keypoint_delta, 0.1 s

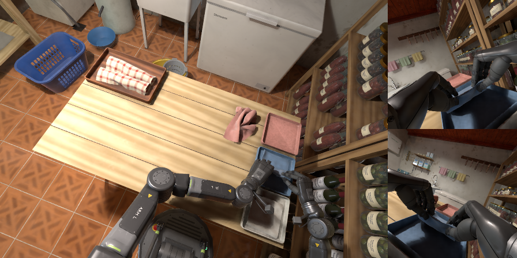R 485 801 122, -27 75 60, 14 -59 80, 0, tips 16 36 126, 22 51 126, 3 50 127, -13 47 122, -27 49 109. L 411 800 150, 57 77 29, -42 58 -70, 0, tips 15 -38 126, 22 -54 127, 3 -51 128, -13 -47 122, -28 -49 110. Base. Camera 858, 9 92 38, 100 -9 0

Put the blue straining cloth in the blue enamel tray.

R496506490497507488499504496t500519494i498490496m501493496r500500500l500500500 L496507490496505493496506494t501484495i499511496m501508496r500499500 B500500500
